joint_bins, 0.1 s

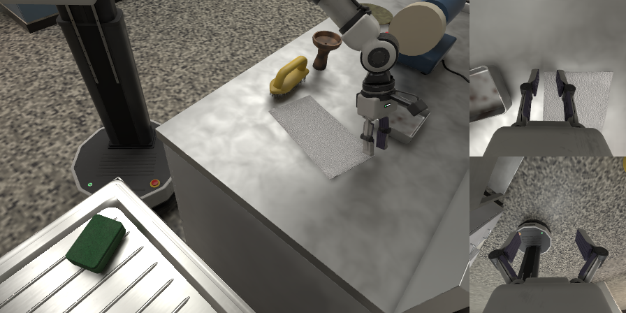R joints 117 0 68 0 -49 0, 680 -247 99, 0 0 -100, 0 -100 0, 96. L joints 99 57 34 8 -39 -37, 535 839 36, 37 20 -91, 44 -90 -2, 32. Torso joints 749. Camera 992 463 566, -63 5 -78, 4 100 3

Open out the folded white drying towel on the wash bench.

128 128 128 128 128 128 255 125 127 128 131 129 127 85 128
